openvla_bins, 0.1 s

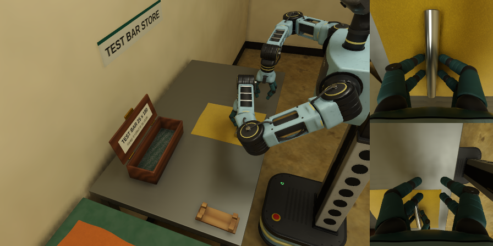R 383 -142 1295, 6 75 66, 92 21 -34, 34, tips 19 -25 131, 19 25 131, -19 25 131, -19 -26 131. L 265 -2 1240, 7 75 66, -92 -21 34, 25, tips 19 21 130, 19 -20 131, -19 -20 130, -19 21 131. Base. Camera 849, -7 -75 -66

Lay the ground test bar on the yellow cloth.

128 128 128 128 128 128 78 128 128 128 128 128 128 128 128 128 128 128 128 128 128 128 128 128 128 66 128 128 128 128 127 128 128 127 128 128 129 128 128 128 128
